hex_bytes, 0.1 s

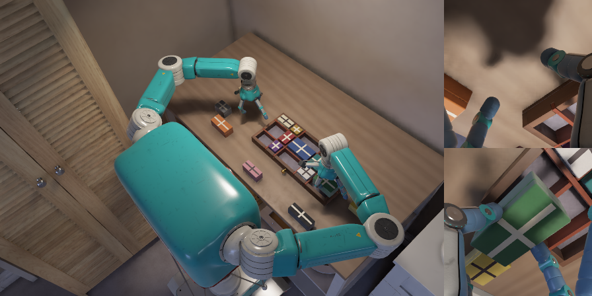R 217 1155 620, 0 100 0, 78 0 62, 40, tips 0 -27 123, 81 0 120, 0 26 123, -85 0 117. L -31 1179 1008, -1 100 0, 78 1 62, 57, tips 0 35 123, 96 0 109, 0 -35 123, -96 0 109. Base. Camera 1261, -11 82 56, 99 13 0

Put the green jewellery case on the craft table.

6E87C7801800800800CD480080080080080080080080080080080080071F8767FC8008008008C8800800800800800800800800800800800800800800800
